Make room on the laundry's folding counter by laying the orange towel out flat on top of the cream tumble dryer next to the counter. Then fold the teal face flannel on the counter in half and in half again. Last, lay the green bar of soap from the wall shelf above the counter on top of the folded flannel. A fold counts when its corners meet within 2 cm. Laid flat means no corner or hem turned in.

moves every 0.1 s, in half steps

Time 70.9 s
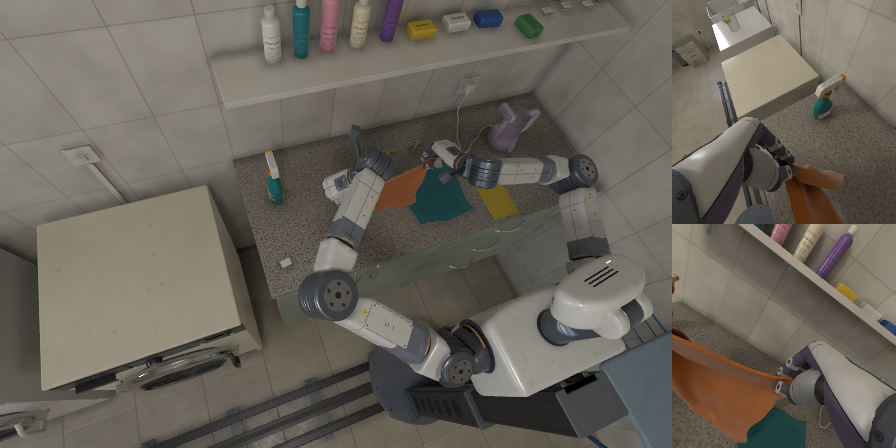C564 R596719408482596521467474591000t518543625i523557627m505550626r487547622l472549609e694697390 L528719384519591538592470526001t513467625i521452625m506451626r488453622l473451610e517673294

hold
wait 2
B500502500
B500506500
B500512500
B500519500
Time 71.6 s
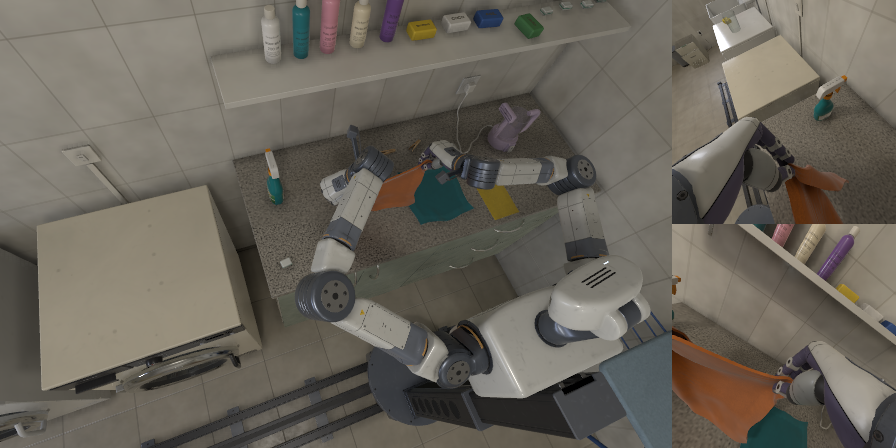C564 R594719407482596520467474591000t518543625i523557627m505550626r487547622l472549609e691697389 L526718383519591538592470526001t513467625i521452625m506451626r488453622l473451610e515673293

B500525500
L494502497500500498500 B500530500
R496500499 B500535500
B500542500
B500546500
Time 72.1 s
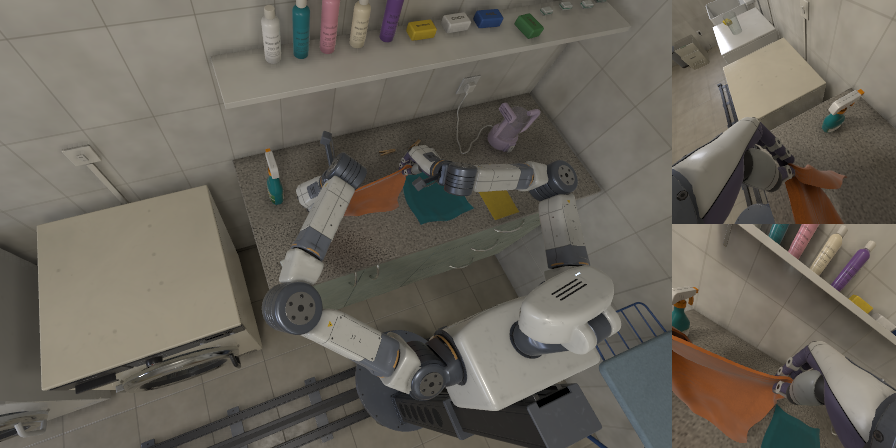C564 R579719402482596520467474591000t518543625i523557627m505550626r487547622l472549609e676697384 L511719377520591538592469526001t513467625i521452625m506451626r488453622l473451610e499673287

B501551500
B501555500
B500560500
B500564500
B500566500
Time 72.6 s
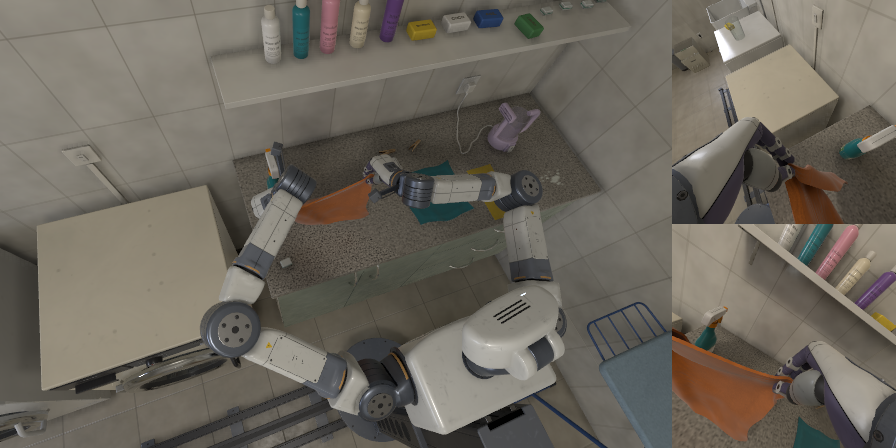C564 R547719391482596521467474591000t518543625i523557627m505550626r487547622l472549609e648697374 L480719366520590538591469526001t513467625i521452625m506451626r488453622l473451610e471674277

B500569500
B500571500
B501573500
B501575500
B500577500
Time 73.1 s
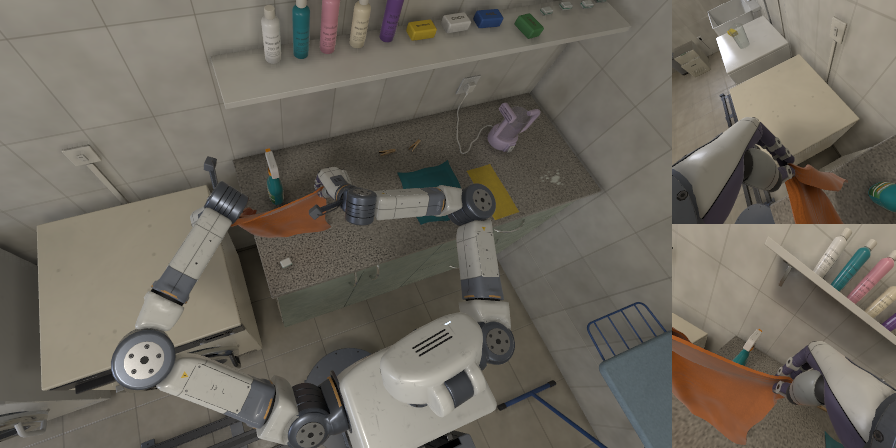C564 R511719378482596520467474591000t518543625i523557627m505550626r487547622l472549609e613697361 L444719354520591538591469526001t513467625i521452625m506451626r488453622l473451610e436673265

B500577500
B500578500
B500578500
B501577500
B501575500
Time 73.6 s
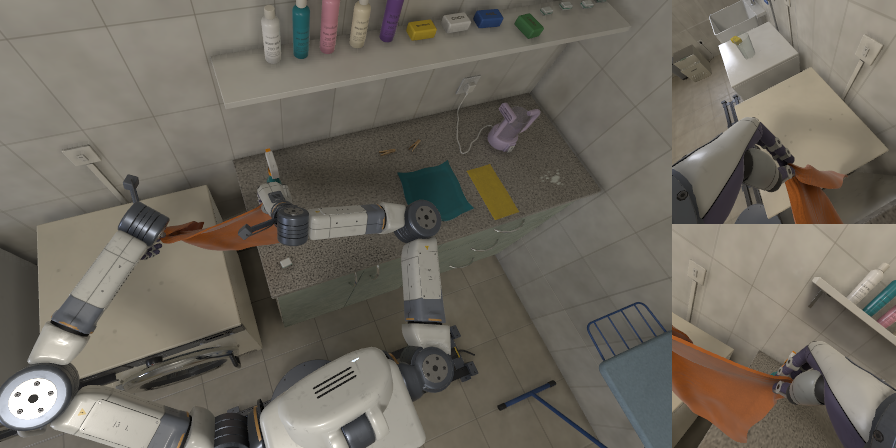C564 R473719364482596521467474591000t518543625i523557627m505550626r487547622l472549609e575697348 L406719340520590538591469526001t513467625i521452625m506451626r488453622l473451610e398674251

B500573500
B500571500
B500568500
B500564500
B500562500
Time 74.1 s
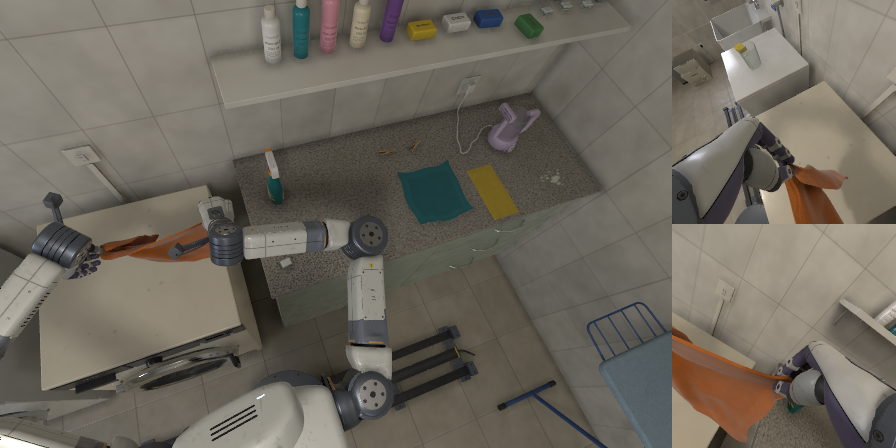C564 R440719352482596521467474591000t518543625i523557627m505550626r487547622l472549609e541697335 L372719328520590538591469526001t513467625i521452625m506451626r488453622l473451610e364674239

B500558500
B501554500
B501550500
B500544500
B500539500
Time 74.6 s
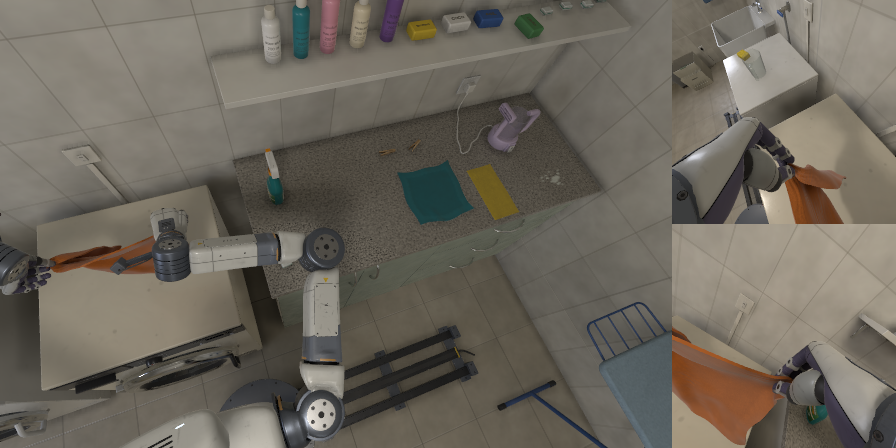C564 R415719344482596521467474591000t518543625i523557627m505550626r487547622l472549609e515697326 L347719319520590538591469526001t513467625i521452625m506451626r488453622l473451610e338674229

B500533500
B500528500
B500522500
B500516500
B500510500
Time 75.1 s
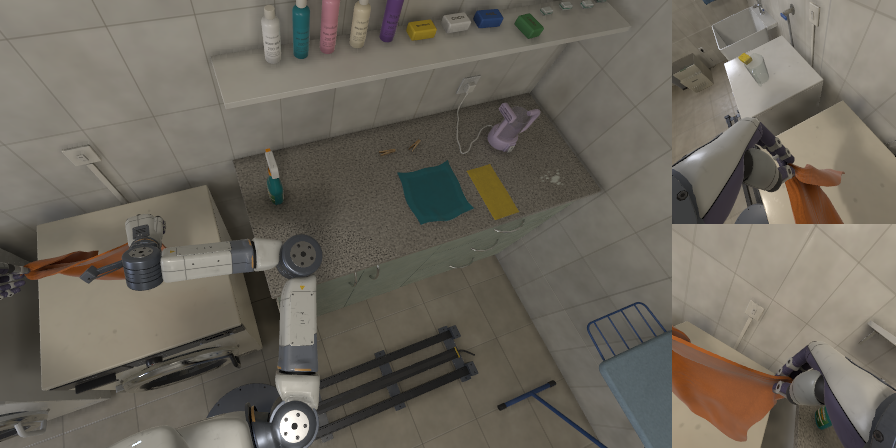C564 R403719339482596521467474591000t518543625i523557627m505550626r487547622l472549609e502697321 L336719315520590538591469526001t513467625i521452625m506451626r488453622l473451610e325674225

hold
hold
hold
hold
hold
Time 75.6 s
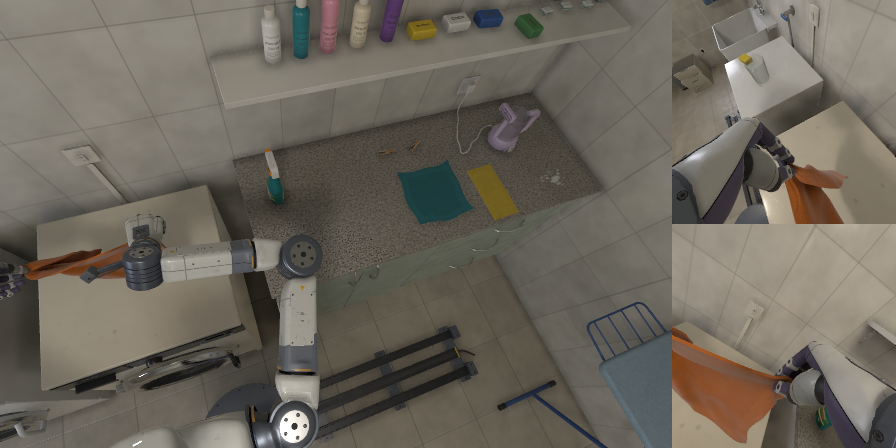C564 R404719339482596521467474591000t518543625i523557627m505550626r487547622l472549609e501697321 L336719315520591538592469526001t513467625i521452625m506451626r488453622l473451610e324674225

hold
hold
hold
hold
hold
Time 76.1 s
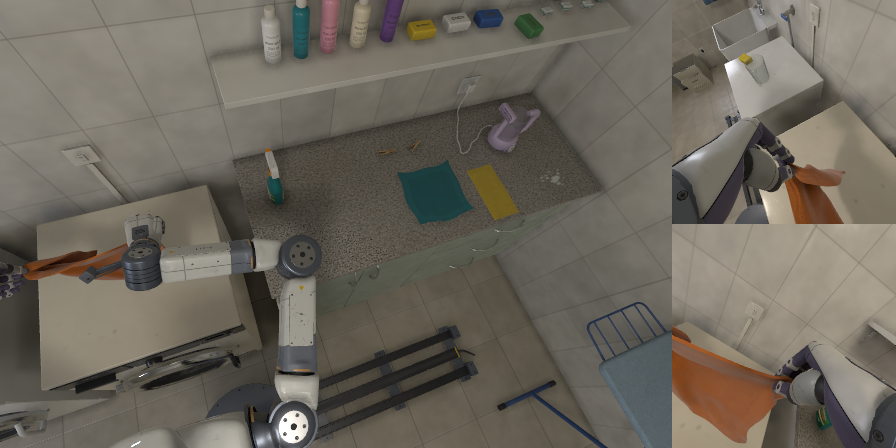C564 R403719339482596521467474591000t518543625i523557627m505550626r487547622l472549609e501697321 L336719315520590538591469526001t513467625i521452625m506451626r488453622l473451610e324674225

hold
hold
R491500523504502499500 L493512523503492494500
R482500548510502497500 L486524549505482491500
R470500575515502496500 L476538578506472485500
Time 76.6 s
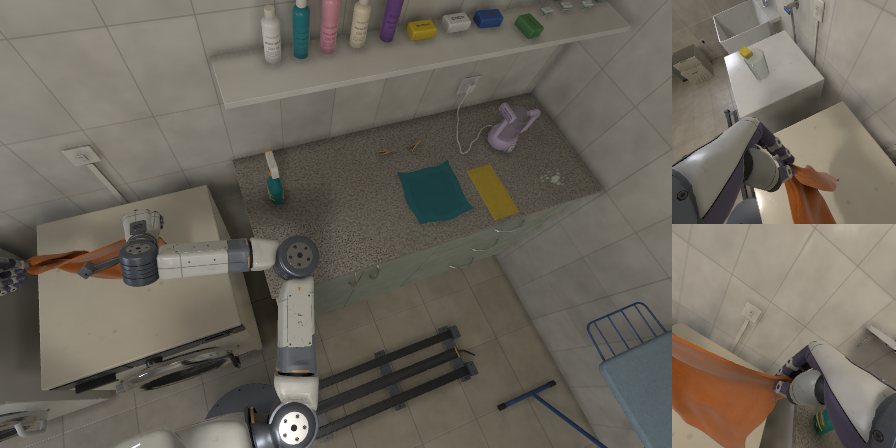C564 R401718345483595525468471590000t518543625i523557627m505550626r487547622l472549609e499697321 L334721320520589541588465532001t513467625i521452625m506451626r488453622l473451610e325675228

R464500588517504496500 L470546593508468483500
R463500596519504496500e462498497 L469550599508466481500e530528580
R463500596521504497500e460496495 L469550599510464481500e538530583
R464498594523504497500e454498494 L469548597510464481500e543536586
R464498590521504497500e450502494 L472546593510466481500e547546587
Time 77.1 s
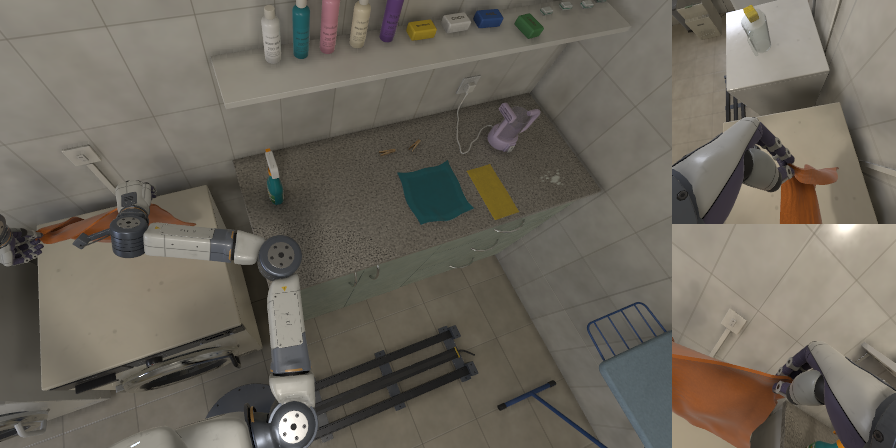C564 R393718367488591539469459586000t518543625i523557627m505550626r487547622l472549609e490697320 L327733344521582553569450551000t512467625i521452625m506451626r488453622l473451610e333681247

R468498579516504498500 L478540580508472483500e547544577
R476500561514502498500 L482532562506478487500t507465484i498518491
R487498535 L489516537505486493500
hold
hold
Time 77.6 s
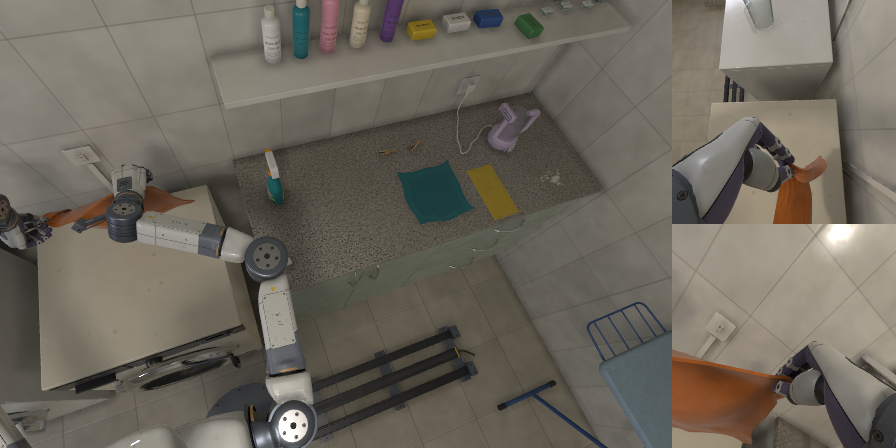C564 R389718378490588546469453583000t518543625i523557627m505550626r487547622l472549609e483698319 L324738355520579558558442558000t512467625i521452625m506451626r488453622l473451610e341689260

hold
hold
hold
R500502502
R498502502 L498500500
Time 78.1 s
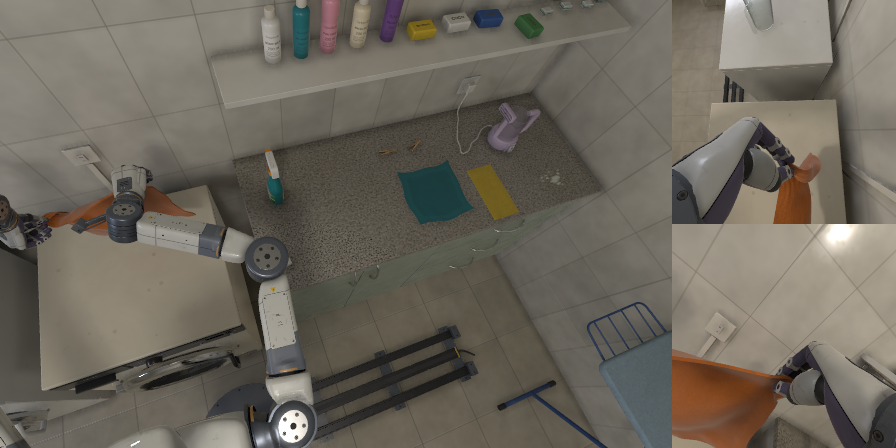C564 R389718378490588546470453583000t518543625i523557627m505550626r487547622l472549609e483698319 L324738355520579558558443558000t512467625i521452625m506451626r488453622l473451610e341689259

hold
hold
hold
hold
hold
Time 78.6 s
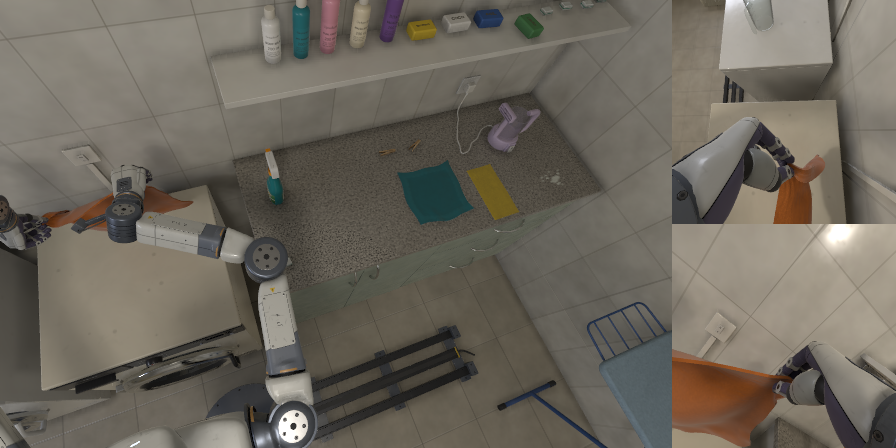C564 R388718378489588546470453583000t518543625i523557627m505550626r487547622l472549609e483698319 L324738355520579558558443558000t512467625i521452625m506451626r488453622l473451610e341689260

L500500500
hold
hold
hold
hold
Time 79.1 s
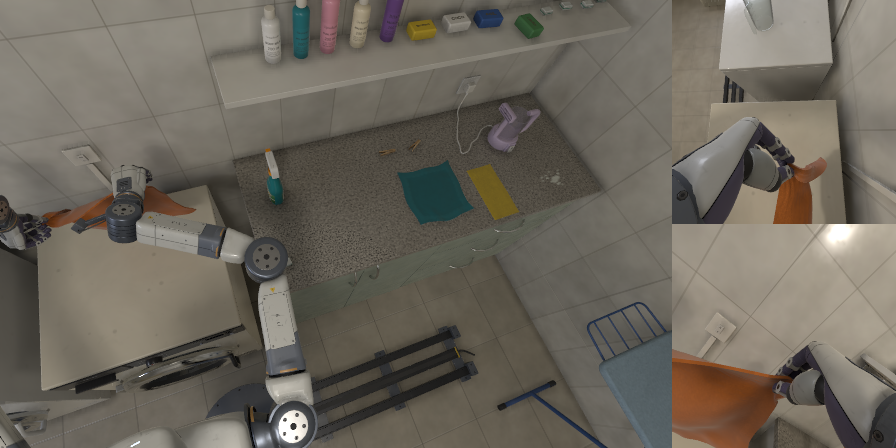C564 R389718378489588546470453583000t518543625i523557627m505550626r487547622l472549609e483698319 L324738355520579558558443558000t512467625i521452625m506451626r488453622l473451610e341689260

hold
hold
hold
hold
hold
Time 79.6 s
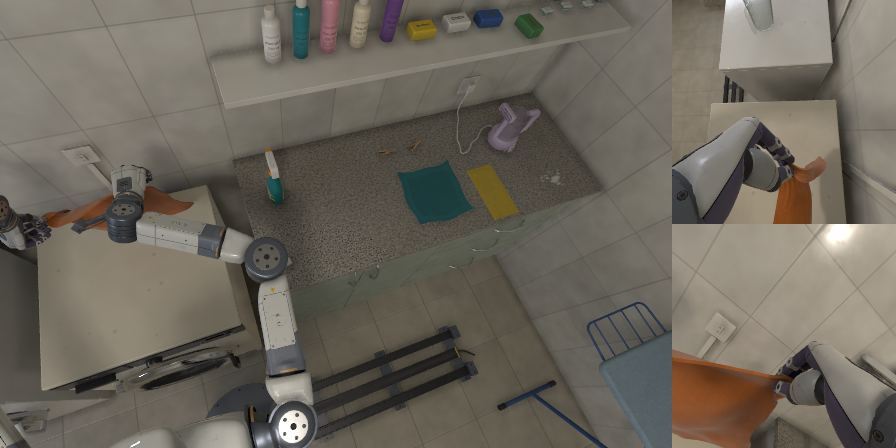C564 R389718378489588546470453583000t518543625i523557627m505550626r487547622l472549609e483698319 L324738355520579558558443558000t512467625i521452625m506451626r488453622l473451610e341689260

hold
hold
hold
hold
hold
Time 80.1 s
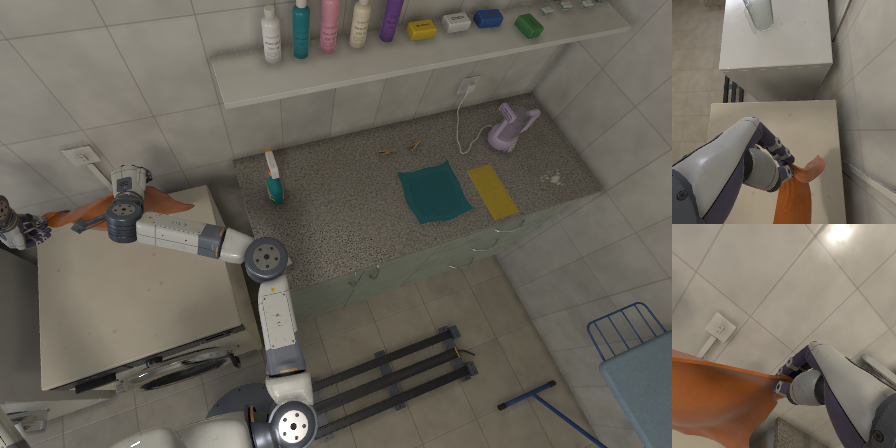C564 R389718378489588546470453583000t518543625i523557627m505550626r487547622l472549609e483698319 L324738355520579558558443558000t512467625i521452625m506451626r488453622l473451610e341689260

hold
hold
hold
hold
hold
